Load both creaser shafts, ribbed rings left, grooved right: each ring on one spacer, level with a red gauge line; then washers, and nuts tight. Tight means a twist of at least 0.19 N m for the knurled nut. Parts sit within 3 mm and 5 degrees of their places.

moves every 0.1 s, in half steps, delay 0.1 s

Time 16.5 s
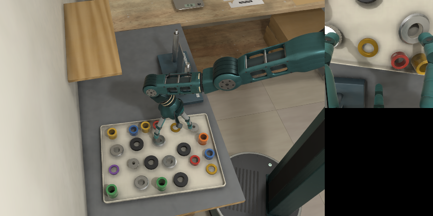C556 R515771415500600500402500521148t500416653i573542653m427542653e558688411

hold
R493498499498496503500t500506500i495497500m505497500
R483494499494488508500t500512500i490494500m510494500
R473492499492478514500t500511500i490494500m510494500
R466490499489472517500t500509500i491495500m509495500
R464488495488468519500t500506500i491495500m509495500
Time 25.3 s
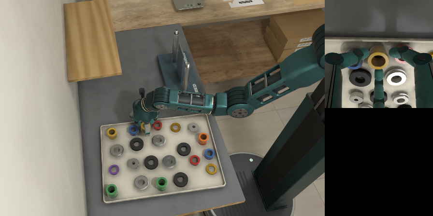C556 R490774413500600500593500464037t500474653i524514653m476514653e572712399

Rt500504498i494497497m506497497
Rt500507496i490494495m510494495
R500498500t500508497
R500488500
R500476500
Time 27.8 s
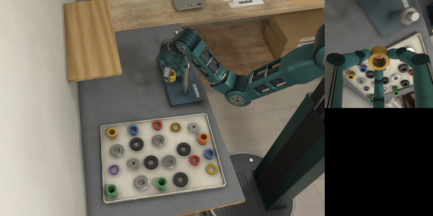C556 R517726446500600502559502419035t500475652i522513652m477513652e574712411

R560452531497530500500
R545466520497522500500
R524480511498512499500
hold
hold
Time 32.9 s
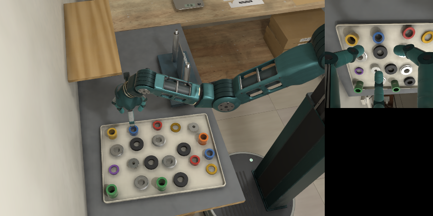C556 R473744403501600501594499465062t500460653i534520653m466520653e554697396

R434478416499478502500
R449478428498482503500
R468480447498488503500
R484486472500494503500
hold
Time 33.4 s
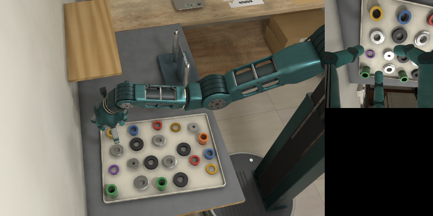C556 R461739387500600501598500479062t500460653i534520653m466520653e544683388

hold
R499500502
hold
hold
hold
R500508500e500508500
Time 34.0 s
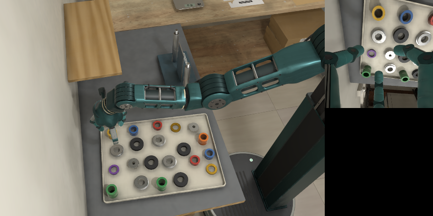C556 R461739387500600501598500479062t500460653i534520653m466520653e544683388

R500522500e500524500
R500538500e500538500
R500550500e500544500
R500556500e500544500
R500550500e500542500
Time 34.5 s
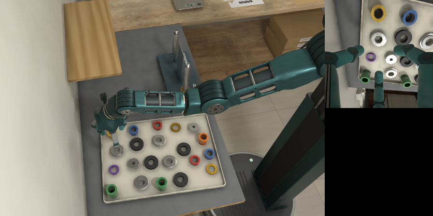C556 R461748387500600501598500479062t500460653i534520653m466520653e544690388

R500542500e500542500
R500538500e500542500
R500540500e500542500
R500542500e500542500
R500538500e500542500
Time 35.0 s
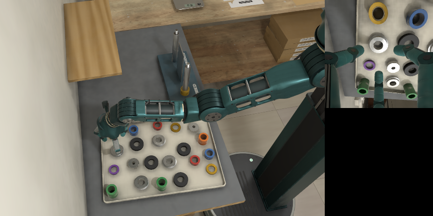C556 R461761387500600501598500479062t500460653i534520653m466520653e544703388

R500526500e500540500
hold
hold
hold
hold
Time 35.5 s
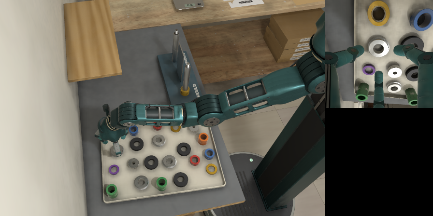C556 R461764387500600501598500479062t500460653i534520653m466520653e544708388

hold
R498518499500504500500
R498534499500506500500
R498542499500506500500
R498542499500506500500
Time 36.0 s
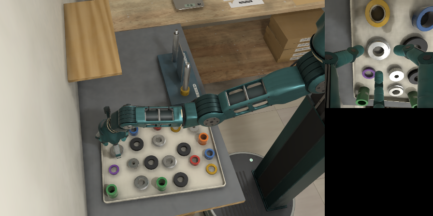C556 R461770387500600501597500476062t500460653i534520653m466520653e544707388

R500540500
R502532501
R500518500
R500506500
hold
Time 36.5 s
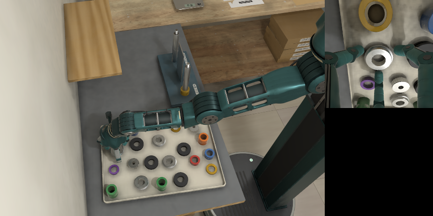C556 R461777387500600501597500474062t500460653i534520653m466520653e542704388

hold
Rt500503500i497498500m503498500
R500502500t500509500i492496500m507496500
Rt500502499i497498499m502499499
R500502500t500505499i493496498m507496498
Rt500508497i490494496m510494496
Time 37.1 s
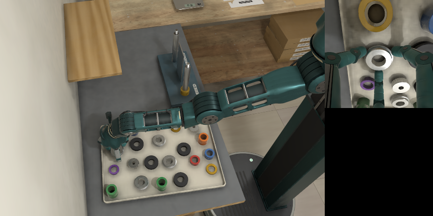C556 R461777387500600501597500474054t500464652i530518653m469518652e542704388

Rt500509498i489494497m511494497
hold
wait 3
R500498500
R500488500
R500474500
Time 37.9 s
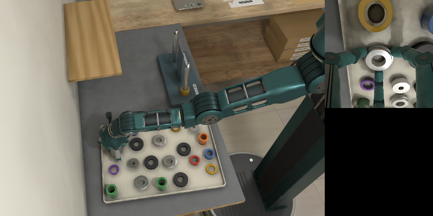C556 R461776387500600501597500474051t500466652i529517652m471517652e542705388

R500456500
R500444500
R501448498
R501460498
R500478500
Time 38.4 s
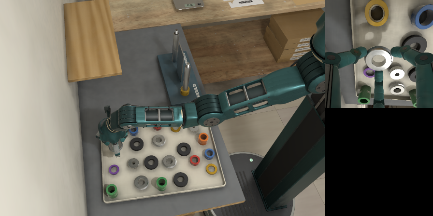C556 R461765387500600501597500474051t500466652i529517652m471517652e544708388

hold
hold
R500498500
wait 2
R500494500
R500486500e502490501
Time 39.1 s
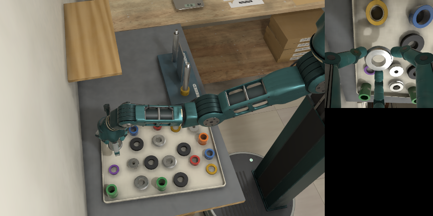C556 R461763387500600501597500474051t500466652i529517652m471517652e544707388

R500472500e502474501
R503458500e502464501
R503448500e502460501
R503452500e500460500
R500458500e500460500
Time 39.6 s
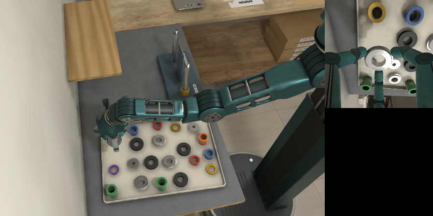C556 R461753387500600501597500474051t500466652i529517652m471517652e544699388

R500460500e500460500
R499458502e500458500
R500458500e500458500
R500460500i491494497m509493497e500460500
R500462500i491494497m509493497e500462500
